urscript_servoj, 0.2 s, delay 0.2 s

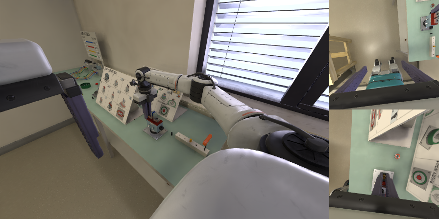R joints 82 46 -82 51 -96 88 6, 577 -447 83, 0 0 -100, -2 -100 0, 11. L joints 124 9 -80 95 -54 100 -87, 304 -25 363, 0 0 -100, 0 -100 0, 128. Torso joints 405. Base. Head -50 35. Camera 126 -67 542, 53 -63 -57, -77 -64 0
servoj([1.4369, 0.8093, -1.4374, 0.8982, -1.6686, 1.5400, 0.1041]) # right
rq_move(233) # right
servoj([2.1688, 0.1534, -1.3908, 1.6656, -0.9461, 1.7490, -1.5151]) # left
rq_move(0) # left
set_torso([0.405])
set_base([0.000, 0.000, 0.0000])
set_head([-0.8718, 0.6115])

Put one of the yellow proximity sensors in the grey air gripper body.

servoj([1.4355, 0.8087, -1.4376, 0.8968, -1.6680, 1.5389, 0.1033]) # right
rq_move(211) # right
